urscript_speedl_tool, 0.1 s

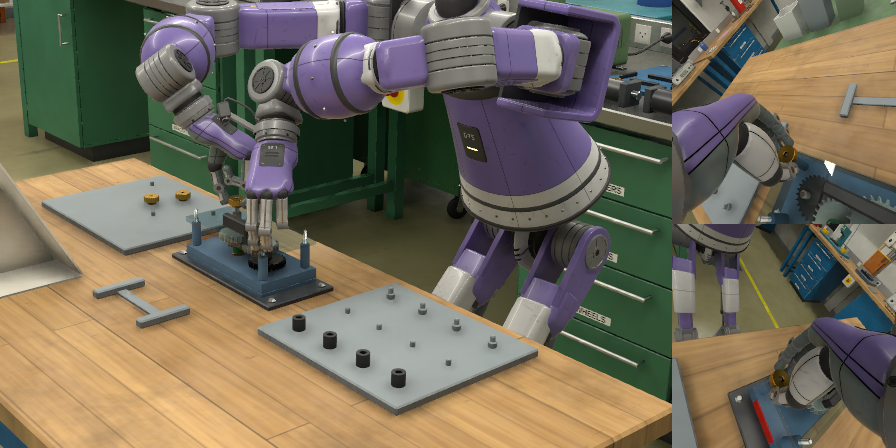R -151 569 1672, 0 100 0, 98 0 -21, 20, tips 15 28 125, 24 63 125, 6 63 125, -10 40 66. L -98 570 1489, 1 100 0, 5 0 100, 20, tips 15 -29 124, 24 -64 126, 7 -64 125, -10 -40 66. Base. Camera 662, 0 34 94, 100 -1 0

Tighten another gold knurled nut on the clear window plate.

speedl(in_tool([0.007, -0.004, 0.004, 0.01, 0.01, 1.47]), a=5) # right
rq_move(244) # right
set_thumb([0.001, 0.017, -0.011]) # right
set_index([-0.005, -0.011, -0.006]) # right
set_middle([0.000, -0.020, -0.007]) # right
set_ring([0.000, 0.000, 0.000]) # right
speedl(in_tool([0.001, -0.007, 0.005, 0.00, 0.02, 1.54]), a=5) # left
rq_move(247) # left
set_thumb([0.000, 0.000, 0.000]) # left
set_index([0.000, 0.000, 0.000]) # left
set_middle([0.000, 0.000, 0.000]) # left
set_ring([0.000, 0.000, 0.000]) # left
set_base([0.000, 0.000, 0.00])
